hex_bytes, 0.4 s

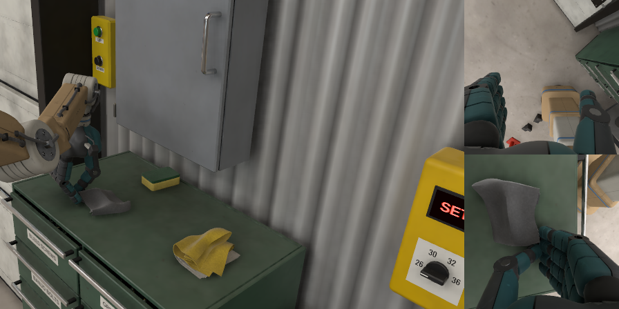R -363 605 1077, -9 99 -6, -79 -11 -61, 0, tips 0 -12 181, 43 5 184, 14 5 184, -14 5 184, -43 5 184. L -956 647 1090, 0 100 0, 100 0 4, 156, tips 0 97 180, 43 -93 183, 14 -93 183, -14 -93 183, -43 -93 183. Camera 634, 4 40 92, 100 -9 0

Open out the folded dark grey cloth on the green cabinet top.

8027FE7A1800800800FFF8007B280E800857807800857807800857807800863807800800800800800800000800800800800800800800800800800800800800800800
